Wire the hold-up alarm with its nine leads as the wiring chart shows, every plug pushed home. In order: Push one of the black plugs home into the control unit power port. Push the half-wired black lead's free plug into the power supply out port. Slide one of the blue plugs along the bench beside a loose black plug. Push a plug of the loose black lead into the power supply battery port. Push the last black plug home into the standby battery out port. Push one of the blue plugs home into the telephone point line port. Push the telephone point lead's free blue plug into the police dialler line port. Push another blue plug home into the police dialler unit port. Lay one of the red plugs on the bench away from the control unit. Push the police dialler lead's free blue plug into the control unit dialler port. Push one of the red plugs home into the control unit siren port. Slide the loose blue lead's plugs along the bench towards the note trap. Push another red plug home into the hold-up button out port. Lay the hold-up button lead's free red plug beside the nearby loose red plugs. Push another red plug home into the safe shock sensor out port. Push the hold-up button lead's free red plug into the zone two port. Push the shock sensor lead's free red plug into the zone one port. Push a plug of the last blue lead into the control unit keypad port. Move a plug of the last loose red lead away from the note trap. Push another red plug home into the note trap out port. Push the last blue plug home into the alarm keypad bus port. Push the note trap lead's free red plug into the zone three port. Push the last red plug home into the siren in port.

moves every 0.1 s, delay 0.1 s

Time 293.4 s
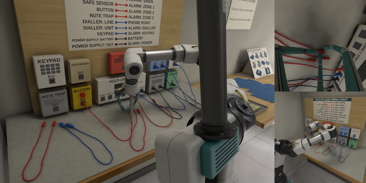C523 R493622476493594534480466592026t500481667i517510699m484510699e584542470

Rm500500501
Rm498500501
Rm499500501
hold
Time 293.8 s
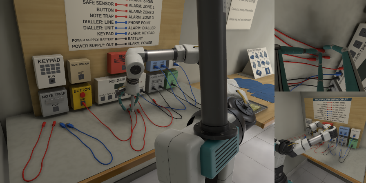C523 R494621476493594534480466592026t500481667i517510699m483510699e585543470

hold
R502501498500501500500
R503503498
hold
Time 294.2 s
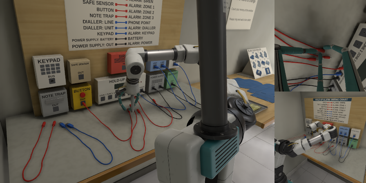C523 R494622476493594534481466592026t500481667i517510699m483510700e586543470

hold
hold
hold
hold
